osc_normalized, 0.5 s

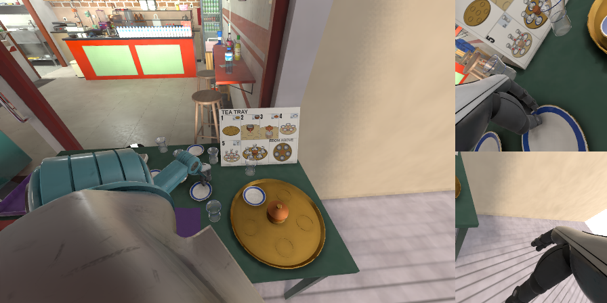R 383 -277 211, 0 0 -100, 100 0 0, 96, tips 15 -12 123, 21 106 124, 4 106 125. L 305 525 25, -12 -8 -99, -83 -54 14, 4, tips 15 -36 124, 21 -55 125, 5 -55 125. Base. Head 52 42. Camera 84 66 673, 46 59 -67, 79 -62 0

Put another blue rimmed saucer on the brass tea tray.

[0.000, 0.000, 0.000, 0.000, 0.000, 0.000, -1.00, 0.000, 0.000, 0.000, 0.000, 0.000, 0.000, 0.000, 0.000, 0.000, 0.001, 0.001, 0.039, 0.000, 0.000, 0.000, 1.00, 0.000, 0.000, 0.000, 0.000, 0.000, 0.000, 0.000, 0.000, 0.000, 0.000, 0.000, 0.000, 0.000, 0.000]
